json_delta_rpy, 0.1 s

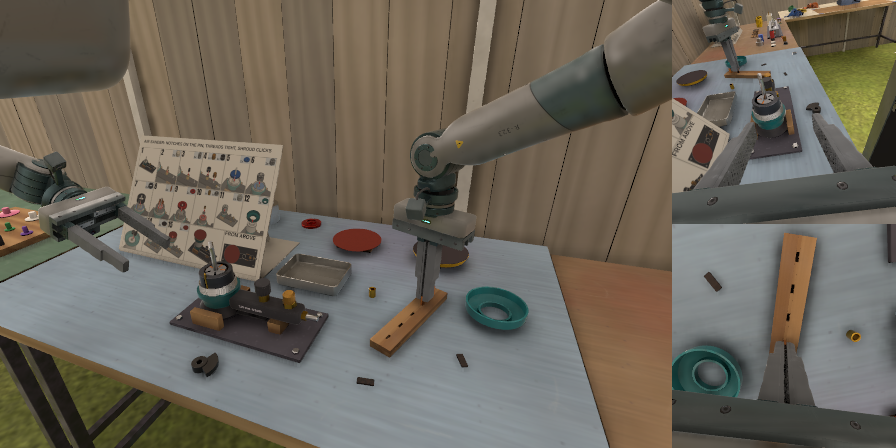R 456 -314 39, -1 0 -100, 33 94 0, 2. L 271 157 130, 0 -91 -40, -100 0 1, 78. Base. Camera -105 -379 431, 83 36 -42, 39 -92 -2

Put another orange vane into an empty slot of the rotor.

{"right": {"position": {"x": -4.0, "y": 5.1, "z": 9.9}, "rotation": {"roll": 0.0, "pitch": 0.1, "yaw": -2.0}}}
